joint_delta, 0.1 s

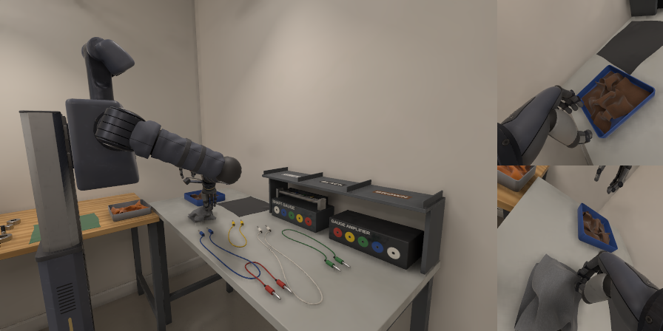R joints 64 15 -95 91 55 -44 16, 462 105 38, 0 0 -100, 38 93 0, 0, tips 15 44 121, 20 58 126, 4 54 124, -13 51 122, -28 53 109. L joints 42 84 -55 104 74 -42 14, 506 442 153, 0 0 -100, -99 16 0, 50, tips 15 -14 125, 21 -79 125, 4 -79 125, -12 -80 122, -28 -82 109. Torso joints 781. Base. Camera -33 -955 432, 58 80 -15, 81 -59 -2

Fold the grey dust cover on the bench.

R508509512522490478530500t502518492i500482493m501494498r500499500l500498500 L500499500499500500500500t500500500r500500500l500500500 B500500500
